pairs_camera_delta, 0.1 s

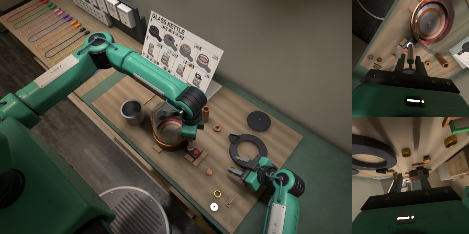R 222 180 842, -54 -9 84, -66 67 -35, 43. L 54 63 818, 5 51 86, 18 -85 49, 28. Base. Camera 916, -6 -51 -86

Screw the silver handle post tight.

R: position x=+0 y=+0 z=+0 | L: position x=-1 y=+0 z=+0 rotation rx=+0.3 ry=+0.2 rz=-0.2 grip=-4 | base forward=+0 left=+0 turn_left=+0.0
